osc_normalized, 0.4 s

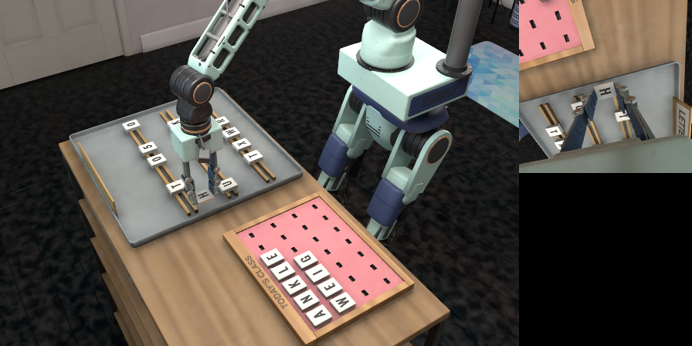R 609 67 82, 1 0 -100, 100 0 1, 41. Base. Camera 976 943 957, -38 -65 -66, -85 52 -1

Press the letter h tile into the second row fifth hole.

[-0.272, 0.501, 0.024, 0.000, 0.000, 0.000, 0.57, 0.000, 0.000, 0.000]
